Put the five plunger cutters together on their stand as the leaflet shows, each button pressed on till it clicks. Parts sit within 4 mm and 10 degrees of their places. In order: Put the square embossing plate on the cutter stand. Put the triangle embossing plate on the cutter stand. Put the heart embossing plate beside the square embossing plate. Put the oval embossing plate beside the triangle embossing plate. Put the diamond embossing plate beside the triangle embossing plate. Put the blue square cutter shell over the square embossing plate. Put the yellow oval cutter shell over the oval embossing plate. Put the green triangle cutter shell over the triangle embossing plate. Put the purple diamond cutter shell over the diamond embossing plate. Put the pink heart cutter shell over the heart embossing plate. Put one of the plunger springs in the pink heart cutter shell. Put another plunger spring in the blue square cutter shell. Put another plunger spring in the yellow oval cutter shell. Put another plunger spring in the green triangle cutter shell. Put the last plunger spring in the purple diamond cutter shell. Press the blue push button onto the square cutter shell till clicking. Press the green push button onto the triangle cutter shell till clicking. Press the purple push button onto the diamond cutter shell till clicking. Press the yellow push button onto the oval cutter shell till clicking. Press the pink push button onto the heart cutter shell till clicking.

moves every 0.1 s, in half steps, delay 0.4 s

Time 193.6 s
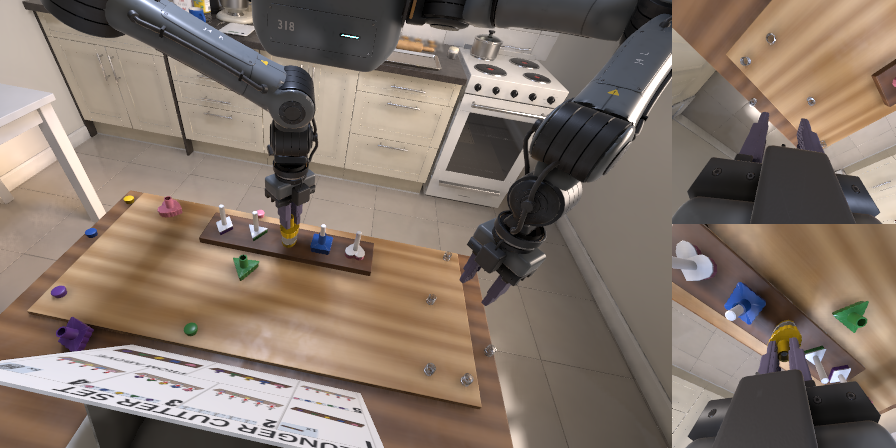C543 R492629385500600500425500434017e428524378 L581611336500600500449500586042e626509384

hold
hold
R500500500500500500525
hold
hold
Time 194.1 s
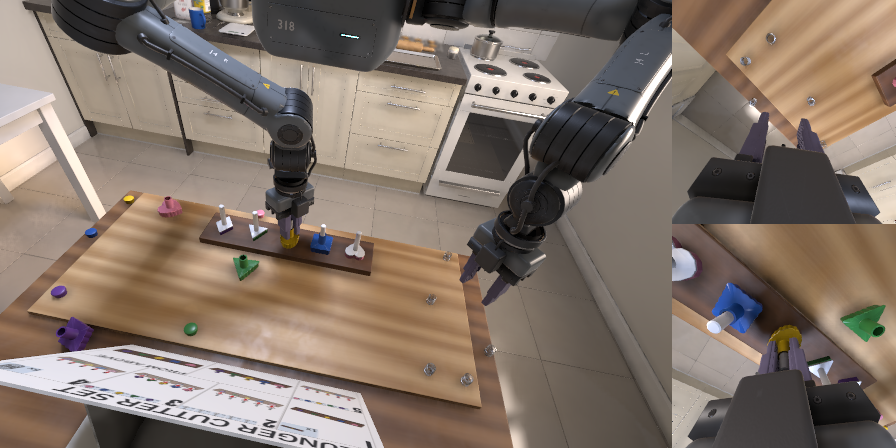C543 R492635385500600500425500434017e429526378 L581611336500600500449500586042e626509384

hold
hold
hold
hold
hold
R500482500
